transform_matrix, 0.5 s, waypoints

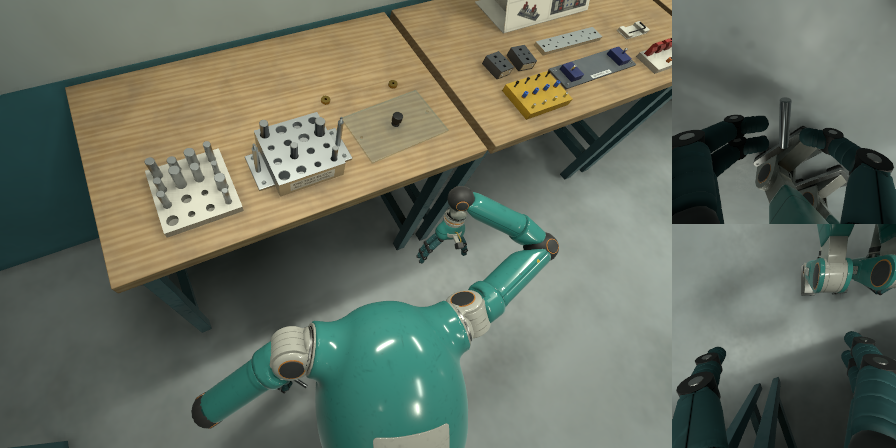R 371 -273 648, -35 1 -94, 2 100 0, 126, tips 0 -75 146, 12 74 147, -12 74 147. L 126 255 142, -10 -12 -99, 75 -66 0, 29, tips 0 24 130, 12 -23 131, -12 -22 131. Base. Camera -9 237 1771, 42 -15 -89, -17 -98 8
right matrix: -0.938 0.016 -0.346 0.371 0.014 1.000 0.009 -0.273 0.346 0.003 -0.938 0.648; gripper: 0.126; thumb: 0.000 -0.075 0.146; index: 0.012 0.074 0.147; middle: -0.012 0.074 0.147
left matrix: 0.657 0.747 -0.100 0.126 0.738 -0.664 -0.116 0.255 -0.153 0.002 -0.988 0.142; gripper: 0.029; thumb: 0.000 0.024 0.130; index: 0.012 -0.023 0.131; middle: -0.012 -0.022 0.131
base: 0.000 0.000 0.000

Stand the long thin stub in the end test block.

right matrix: -0.938 0.016 -0.346 0.371 0.014 1.000 0.009 -0.273 0.346 0.003 -0.938 0.647
left matrix: 0.636 0.764 -0.107 0.128 0.752 -0.645 -0.136 0.254 -0.173 0.006 -0.985 0.094; gripper: 0.030; middle: -0.012 -0.023 0.131
